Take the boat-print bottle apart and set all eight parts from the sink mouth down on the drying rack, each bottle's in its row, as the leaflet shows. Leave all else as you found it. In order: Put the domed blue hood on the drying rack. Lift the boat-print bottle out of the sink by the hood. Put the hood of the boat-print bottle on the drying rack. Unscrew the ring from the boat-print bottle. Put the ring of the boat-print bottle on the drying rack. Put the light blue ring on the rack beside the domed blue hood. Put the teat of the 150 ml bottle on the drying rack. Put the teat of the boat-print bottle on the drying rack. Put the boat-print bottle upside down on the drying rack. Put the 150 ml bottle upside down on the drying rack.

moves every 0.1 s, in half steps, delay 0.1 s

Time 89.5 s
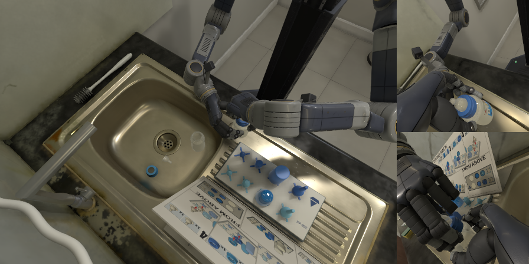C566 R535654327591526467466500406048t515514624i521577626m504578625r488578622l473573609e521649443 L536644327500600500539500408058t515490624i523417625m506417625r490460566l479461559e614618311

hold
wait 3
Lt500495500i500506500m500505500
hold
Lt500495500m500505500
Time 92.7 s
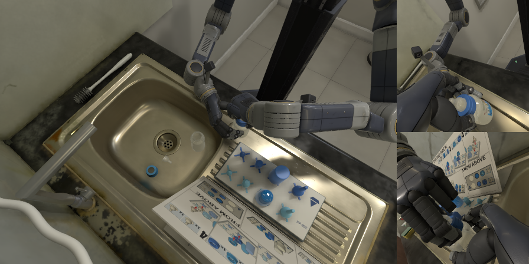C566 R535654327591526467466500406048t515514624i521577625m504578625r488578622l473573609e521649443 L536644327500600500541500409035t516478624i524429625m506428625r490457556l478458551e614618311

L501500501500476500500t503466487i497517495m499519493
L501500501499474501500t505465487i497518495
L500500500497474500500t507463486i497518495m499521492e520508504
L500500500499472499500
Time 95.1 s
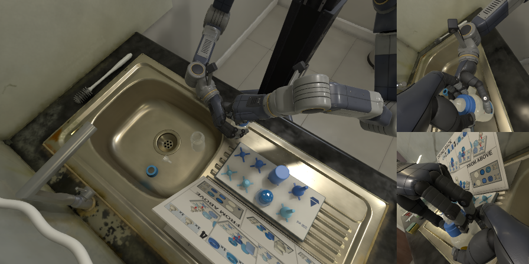C566 R539654327592526471470499404034t515522623i520571624m504571624r488574622l472575609e519649442 L535644328499600501592501462034t519476624i524428625m505427625r490457556l478458551e627628319

hold
hold
R501498501500500500500 Lt505465486
hold
Rr500493498
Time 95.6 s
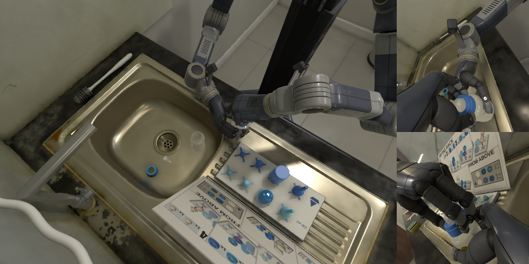C566 R539654327592526473472499404034t515522623i520571624m504571624r488574622l472575609e518648441 L535644328499600500593501462034t519476624i524428625m506427625r490457556l478458551e627628319

hold
L504502502499500499500
Rt501518496i500493499m500496498r500496499l501497500
Rt500502500i500499500m500499500r500499500l500499500 Lt504465486
Rt500499500i500501500m500501500r500501500l500501500
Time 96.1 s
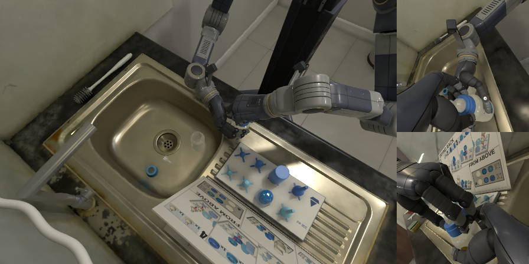C566 R539654327593526473473499404034t515521623i520571624m504571624r487574622l472575609e518648441 L535644328499600500592501462034t519476624i524428625m505427625r490457556l478458551e627628319

Rt500498500i500502500m500503500r500503500l500503500
Rt500497500i500503500m500504500r500504500l500504500
Rt500493500i500507500m500508500r500507500l500507500 Lt502465486m500521492
Rt500485501i500518501m500515501r500514500l500515499
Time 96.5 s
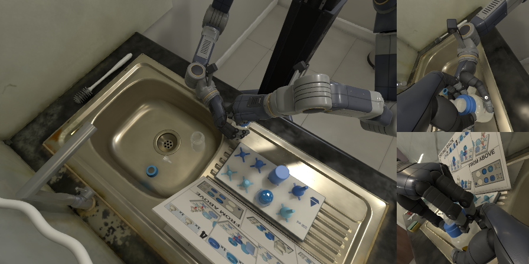C566 R539654327593526473472499404042t515518623i520575625m504575624r487578622l472580609e518649441 L536644327499600500593501463034t521477624i523428625m505428625r490457556l478458551e627628319

Rt500484501i500520501m500516501r500515500l500514498 Lt499465486
Ri501512500
Ri501503500m500505500 Lt498464486
hold
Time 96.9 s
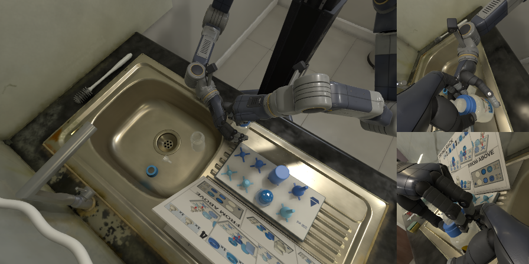C566 R539654327592526473472499404077t515501624i521594625m504592625r487594622l472595607e518649441 L536644327500600500593500463034t521477624i523428625m505429625r490457556l478458551e627628319

hold
Lt498464486i498520494
hold
hold
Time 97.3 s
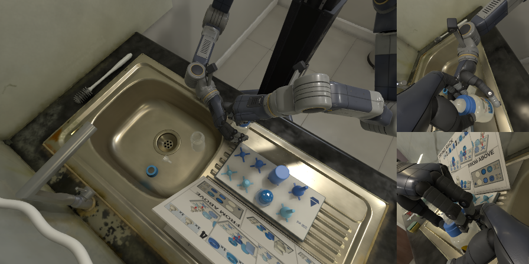C566 R539654327592526473472499404078t515500624i521594626m504593625r487594622l472595607e518649441 L536644327500600500593500463034t519477624i523429625m505428625r490457556l478458551e627628319

hold
hold
R501500501 Lt499464486i499519495
hold
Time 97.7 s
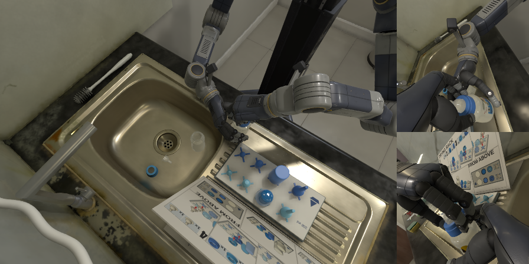C566 R539654327592526473472499404078t515500624i521594626m504593625r487594622l472595607e518649441 L536644327500600500593500463034t518477624i523429625m505428625r490457556l478458551e627628319

hold
Lt500467488i498516496m501518493
Lt501463486i498518495m500520492
R490494501499500496500 L501494501500506500500
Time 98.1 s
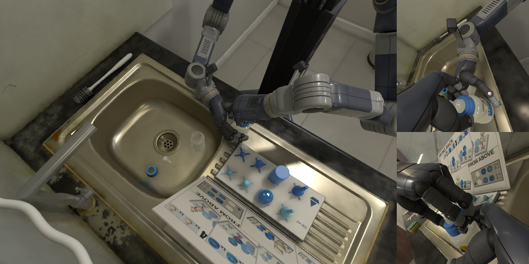C566 R539654327592526473472499404078t515500624i521594626m504593625r487594622l472595607e518649441 L536644327500600500593500463034t514478624i524430625m506428625r490457556l478458551e627628319

R477488501498500491500 L501484501500514500500i498517495
R479486503495500488500 L499478501500516500500t504468489i498514496m500518493
R490486504495500488500 L499474501500518500500t504474493i498511498m500516495
R500486503495500488500 L501474504500518500500
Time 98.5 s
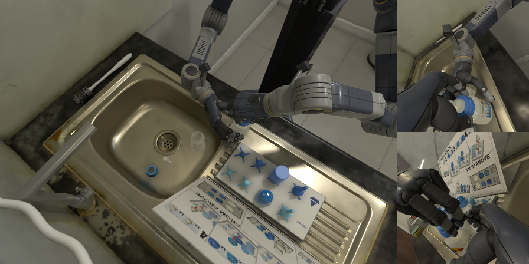C566 R535652327594521472472499404078t515500624i521594626m504593625r487594622l472595607e517648441 L536641327500600500590500455034t512478624i524430625m506427625r490457556l478458551e625626316

R501488501495500488500 L503476503500516500500i498511497
R501488501495500488500 L501478501500516500500
R501488501495500488500 L501478501500518500500
R501490501498500491500 L500484503500512500500t504472492m500515495
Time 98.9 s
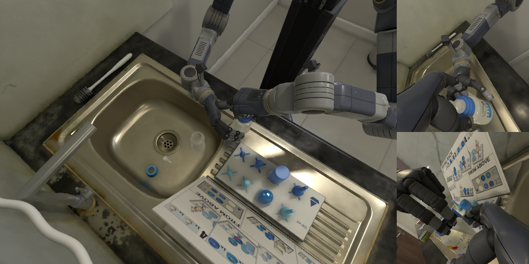C566 R535649327595510472472498404078t515500624i521594626m504593625r487594622l472595607e518649440 L536636327500600500582500443035t513479624i523431625m506428625r490457556l478458551e622622313

hold
hold
hold
L498498504497510503500
L495498507497520505500
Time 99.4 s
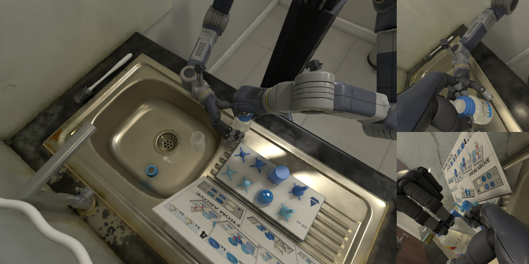C566 R535648327596507471472499404078t515500624i521594626m504593625r487594622l472595607e519649440 L536634327500600500580500440035t514479624i523430625m507428625r490457556l478458551e621620312

R500500503 L494498505497522505500t505472492
L494498505498522504500
L494498505498522504500
L494498505497522505500
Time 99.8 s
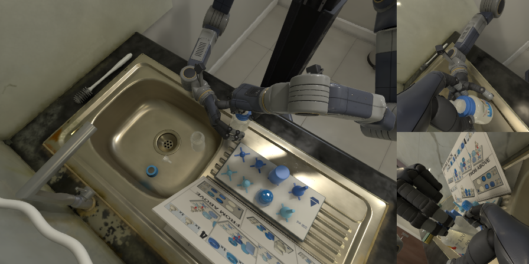C566 R535648327596507471471499404078t515500624i521594626m504593625r487594622l472595607e519649440 L534634328497600498571501430035t515479624i523430625m507428625r490457556l478458551e619620311

L495498507498522507500e490490495
L495500507498524507500
L494500505497524505500
L494498505497522505500
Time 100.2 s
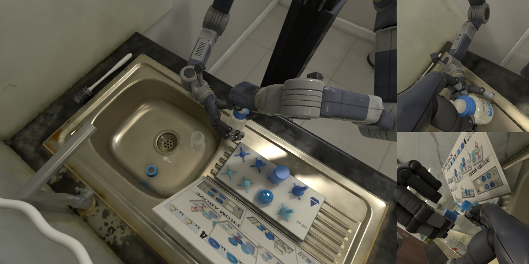C566 R535648327596507471471499404078t515500624i521594626m504593625r487594622l472595607e519648440 L533634329492600498556503417035t516479624i523430625m507428625r490457556l478458551e616618311

L494498505498522504500
L496500504498520504500
L498500504498512504500
hold
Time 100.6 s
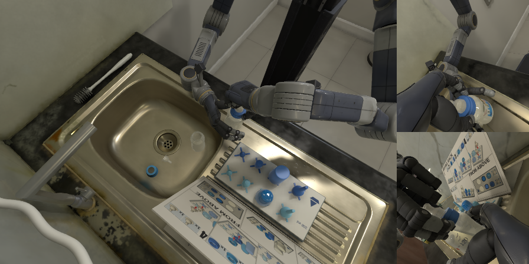C566 R535648327596507471471499404078t515500624i521594626m504593625r487594622l472595607e519648440 L531634330488599498543503410035t516479624i523430625m507428625r490457556l478458551e613617310

L503498503500502500500
hold
hold
L500500503
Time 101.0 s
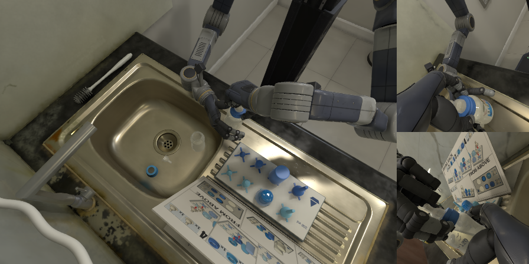C566 R535648327596507471471499404078t515500624i521594626m504593625r487594622l472595607e519648440 L531634330487599498539503408035t516479624i523430625m507428625r490457556l478458551e613617310

L497500503
L496500504
L496498504
L496498504
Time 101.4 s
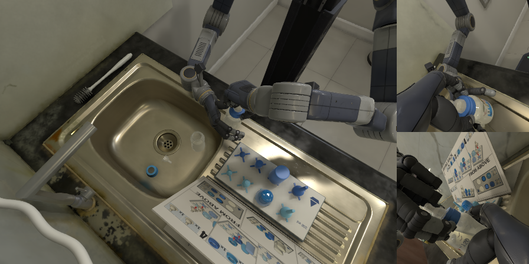C566 R535648327596507471471499404078t515500624i521594626m504593625r487594622l472595607e519648440 L530634330487599498539503408035t516479624i523430625m507428625r490457556l478458551e612616310

L496498504
L496498504
L496498504
L494498505
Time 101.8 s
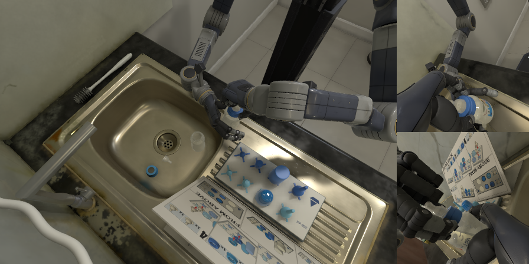C566 R535648327596507471471499404078t515500624i521594626m504593625r487594622l472595607e519648440 L529634331487599498539503408035t516479624i523430625m507428625r490457556l478458551e611616310

L494498505
L496498504
L496498504
L496498504
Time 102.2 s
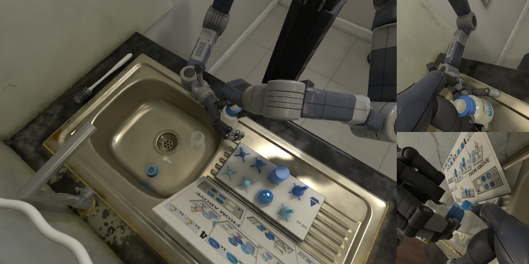C566 R535648327596507471471499404078t515500624i521594626m504593625r487594622l472595607e519648440 L528634331487599498539503408035t516479624i523430625m507428625r490457556l478458551e610616310

L494498505
L494498505
L494498505
L504500502t503466488i499513496m498517493
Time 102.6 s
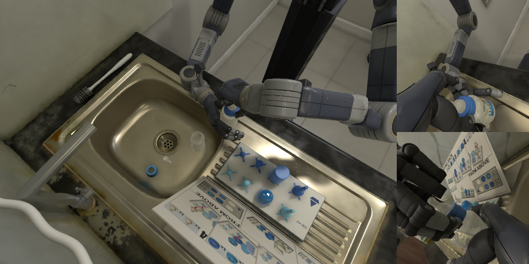C566 R535648327596507471471498404078t515500624i521594626m504593625r487594622l472595607e519648440 L526634331487599498539503408035t516479624i523430625m507428625r490457556l478458551e609615310

hold
Lt503466489
R501498501 L500498503t502467489
hold
hold
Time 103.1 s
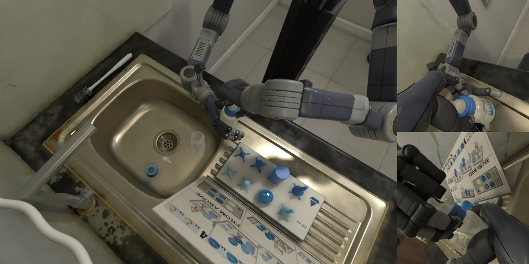C566 R535648327596507471471498404078t515500624i521594626m504593625r487594622l472595607e519648440 L527634331487599498539503408034t516479624i524430624m505429625r490457556l478458551e609616310

Lt503463487i498515496m500518493
Lt503462485i498516495m500519492
Rt501500500i500489500m500487500r500487500
Ri500483501m499489502r499484500
Ri502485500m499486499r498484499 Lt503462486
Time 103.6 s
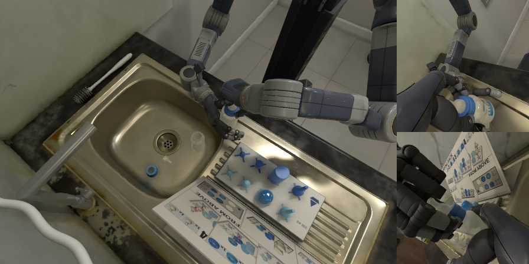C566 R535648327596507471471498404075t515500624i521591626m504590625r487591622l472595607e519648440 L527634331487599498539503408034t516478624i524430624m506428625r490457556l478458551e609615310

Ri502484498m500484496r499484498
Rt501509500i501484497m501484496r500485497
Rt502517500i499484496m501485494r501485496
Ri498485495m501486494r502486495
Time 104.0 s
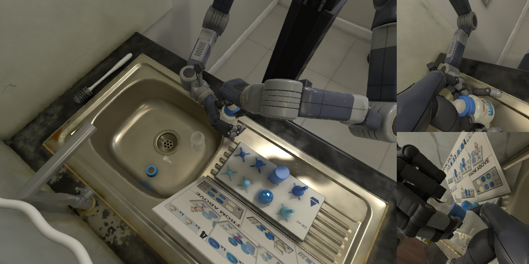C566 R535648327596507471471498404052t516502624i523568624m504569623r486568620l472595607e519648440 L527634331487599498539503408034t516478624i524431624m506428625r490457556l478458551e609615310

Ri498485494m501486493r502486494
Ri499486493m500487492r502487493
Ri499487492m500488491r501488492
Ri498487491m501489490r501488491 Lt503464487i498515496m500518493
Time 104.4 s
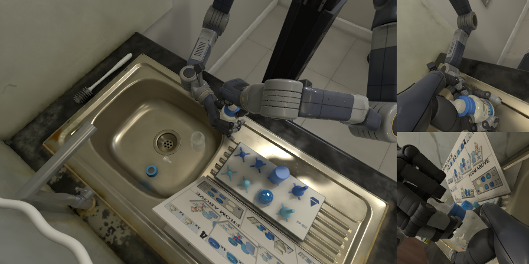C566 R535648327596507471471498404022t517515624i521552619m505553615r488552614l472595607e519648440 L527634331487599498539503408034t516478624i524431624m506428625r490457556l478458551e609615310

Ri498488491m501490490r502489491 Lt502471491i498512497m500515494
Ri498488491m501490490r501489490 Lt502467489i498514497m500517494
Ri499489490m501491489r501490490 Lt502462485i497517495m500520492
Ri500489490r501490490
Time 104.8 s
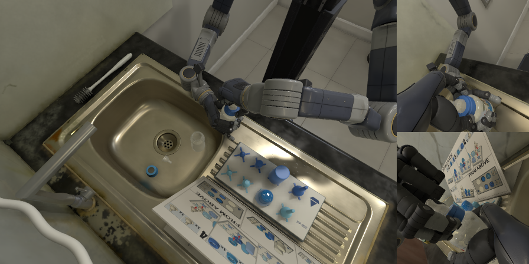C566 R535648327596507472472499404016t518512624i520542611m505542607r489542607l472595607e518648440 L527634332487599498539503408035t516479624i524430625m506428625r490457556l478458551e609616310

hold
hold
Lt501468490i498513497m499516494
Lt501473492i499511497m499514495
Lt501471491i499512497m499515494
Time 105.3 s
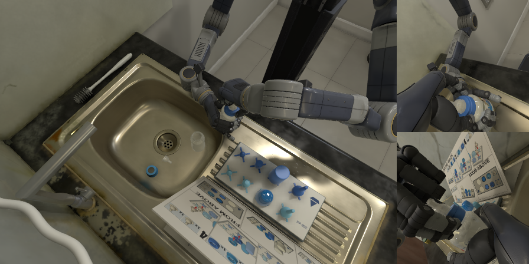C566 R535648327596507472472498404015t519511624i520540608m505542606r489541606l472595607e519648440 L527634331487599499539504408035t516479624i523430625m506428625r490457556l478458551e609616310

Lt502467489i498514497m499517494
Lt501472492i498511498m500514495
Lt501470491i498512497m500515495
Lt501467489i498514496m500517494
Lt502463486i498516495m499518493
Lt502461485i498516495m499519492
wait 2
L501498501500492500500
L501498501500486500500
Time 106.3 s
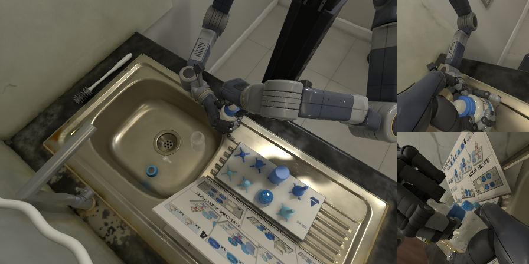C566 R535648327596507472472498404015t519511624i520540608m505542606r489541606l472595607e518648440 L527634331487599499540504408034t516479624i523431625m506429625r490457556l478458551e609616310

L500498503500484500500
L500500503499484499500
L499500501499484499500
L499498501500484500500
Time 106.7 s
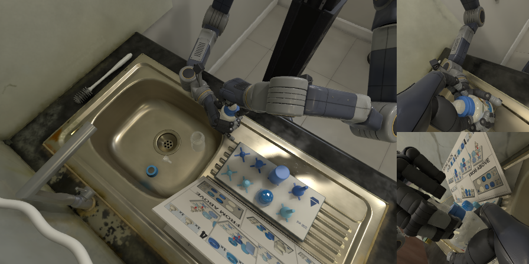C566 R535648327596507472472499404015t519511624i520540608m505542606r489541606l472595607e518648440 L527634332488599498550504413034t512479624i524431624m506428625r490457556l478458551e611617311

L500498500500482500500t508461485
L500498500500482500500
L500498500500482500500
L500498500500482500500t511462485m499521492
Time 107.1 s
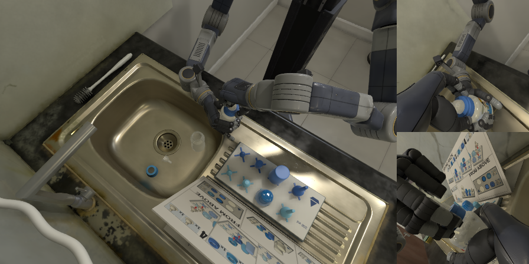C566 R535647327596507473473499404015t519511624i520540608m505542606r490541606l472595607e518648440 L527634332488599497559505419034t510478624i524432624m507427625r490457556l478458551e613619311

L500498500499482499500
L497498500499482499500t514461485
L497498500500482500500
L499498499500480500500t516461485
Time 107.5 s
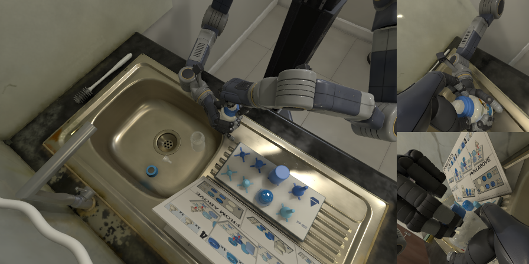C566 R535647327596507473473499404015t519511624i520540608m505541606r490541606l472595607e517648440 L527634332489599497567505426034t508478624i524433624m508427625r490457556l478458551e614620312

L499498499499480499500
L499498499499480499500t519461484m497522491e506498498
L499498499500484500500
L497498497500486500500t521460484
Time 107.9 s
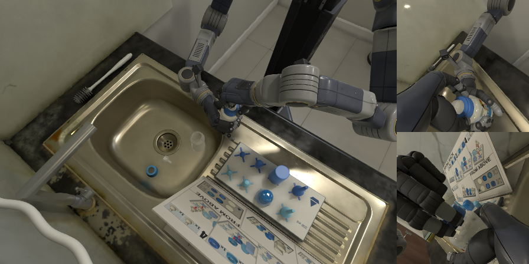C566 R535647327596506474474499403015t519511624i520540608m505541606r490540606l472595607e517648439 L527634332490599497574505433033t507478624i524433624m508427625r490457556l478458551e616621313

L497498497499488499500
L497498497499488499500t523460484
L499498499499488499500
L499498499500486500500
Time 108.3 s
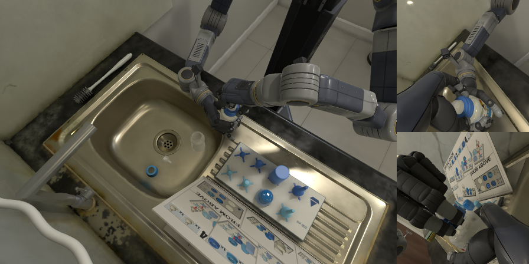C566 R535647327597506475475499403014t519511624i520541608m505541606r490540606l472595607e517648439 L527634332490599497577505436033t507478624i525434624m508427625r490457556l478458551e616622313

R504502502
hold
Lt519459483m497521492
hold
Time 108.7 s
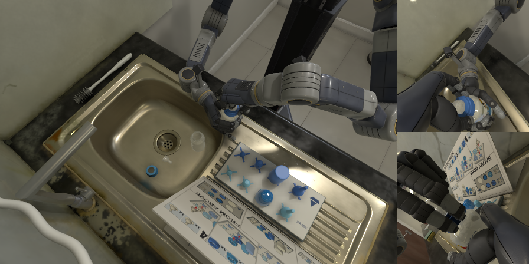C566 R535648327596507474474499403013t519511624i520540608m506538603r490537603l472595607e517648439 L526634332490599497579506439034t513479624i524433624m507428624r490457556l478458551e617622313

hold
Rr500496495 L500500500499488499500
L501500499499482499500
Rm500497495 L501498499500478500500
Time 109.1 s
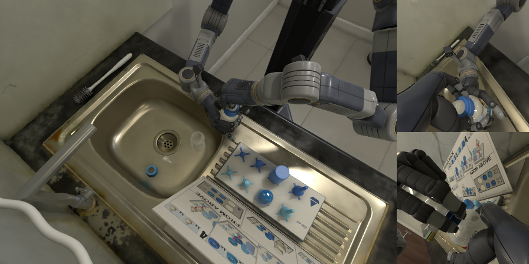C566 R535648327596507474474499403012t519511624i520540608m506538603r490537602l472595607e517648439 L526634332490599496580505441034t513479624i524433624m505428624r490457556l478458551e617622313

L499498499500478500500
L499500499500478497500
L500500494499478499500t491475489i499514496m501522493
L502498490500480500500t489495500i499511497
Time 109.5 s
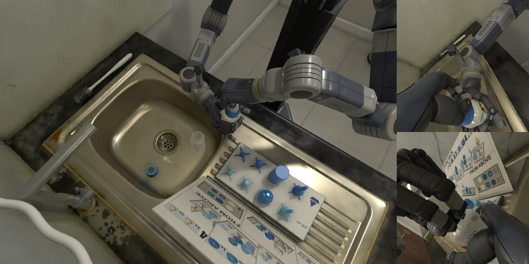C566 R536648327596508474474500403013t520512624i520541608m505538603r490536602l472595607e517648439 L526634333492600496587505451000t531443611i522442622m505436623r490457556l478458551e617623314

L504498489500480500500m500517494
L505500490499480499500t490494498i499512496m499518493
L505500490t490493498i499513496m498519493
Lt491492497
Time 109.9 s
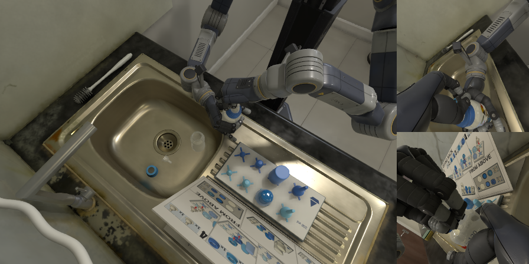C566 R536648326596509474474500403013t520512624i520541608m505538603r490536602l472595607e517648439 L526634333492600496592506461000t530444613i521443623m507438624r490457556l478458551e618625315

R501498501500500500500r500496495 L501500501500500500500t491491496i499514495m498519492
Rr500495494 Lt491490495i499515494m499520491
Rr501494493 Lt491490494i499515494
Rr501494492 L504498499
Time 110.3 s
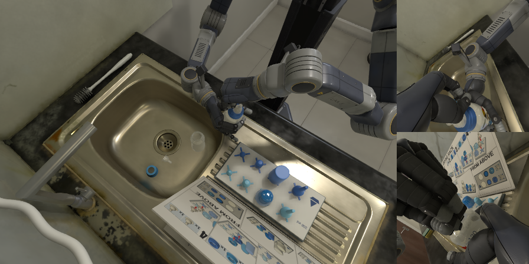C566 R538648326597510476476502403013t520511624i520541608m505538603r490536601l472595607e516648439 L525634333492600496592506461000t530444615i521445624m508447623r490457556l478458551e618625315

Lt492489493i498514495
Lt492491494m496512494l500500499
Lt491498498i500509498m497509496r500499498l500499498
Lt492505501i503505499m500506497
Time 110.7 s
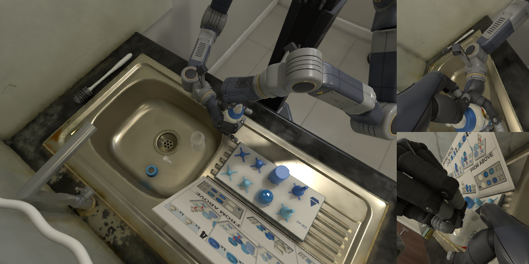C566 R538648326596510475475501403013t520512624i520541608m505537602r490535600l472595607e516648439 L525634334492600497592507461000t527444614i517445624m502447623r490457555l478458550e617625315

Lt491512504i503501501m504501500r500499498l500499498
Lt489518506i503496503m502498501
Li502495503r500501502l501501502
Lt493507503i501501500m500503499r500502504l501502504
